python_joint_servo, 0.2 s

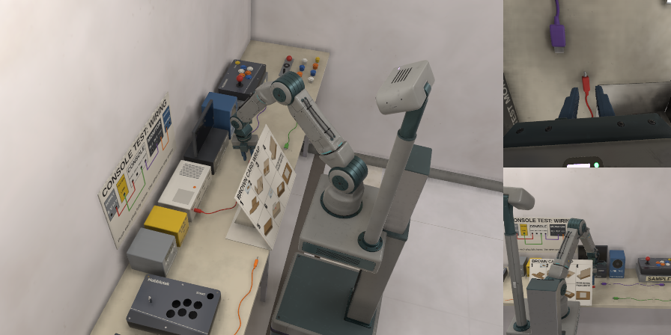R joints 18 44 -2 102 -5 42 64, 510 -187 43, -17 -3 -99, -97 -16 17, 27. Torso joints 594. Base. Camera 28 1195 1505, 22 -66 -72, -94 -33 1
arm.servo_j([0.315, 0.763, -0.043, 1.788, -0.088, 0.740, 1.125])
arm.gripper.move(0.027)
torso.move(0.594)
base.move(0.000, 0.000, 0.000)

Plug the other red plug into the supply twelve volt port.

arm.servo_j([0.316, 0.766, -0.043, 1.788, -0.088, 0.737, 1.124])
